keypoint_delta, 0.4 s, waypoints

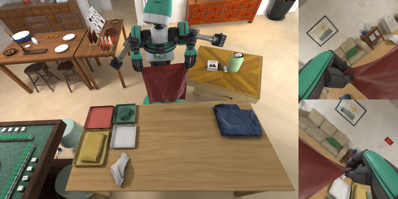R -123 685 809, 7 90 -43, 15 -43 -89, 0, tips 15 53 122, 21 65 125, 4 65 125, -12 63 121, -27 65 109. L 197 675 795, -7 90 -42, 16 43 89, 0, tips 15 -40 125, 23 -51 126, 4 -50 126, -13 -47 121, -28 -49 109. Base. Camera 1108, -7 79 61, 100 9 0

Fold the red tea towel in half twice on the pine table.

R505529507491514558493523555t502509496i499494498m500498499r500499500l500499500 L497532505508515563505523551t502479492i497513495m501507496l500499500
